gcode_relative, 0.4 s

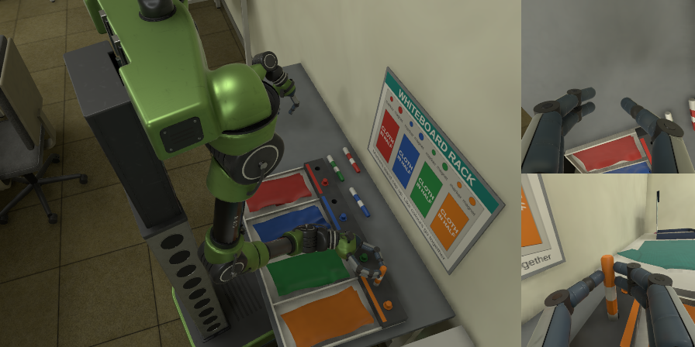R 393 -393 120, 30 -95 0, -95 -30 0, 12, tips 0 -14 145, 12 15 146, -12 15 146. L 486 339 137, 0 0 -100, 76 -65 0, 35, tips 0 27 146, 12 -26 147, -12 -25 146. Base. Camera -95 -694 1227, 25 57 -78, 88 -46 -6

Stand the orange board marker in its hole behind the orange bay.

T1 G91 G1 X0.3 Y-0.2 Z-6.2 A0.0 B0.0 C0.0 S0.0
T2 G91 G1 X0.0 Y0.0 Z0.0 A0.0 B0.0 C0.0 S35.0
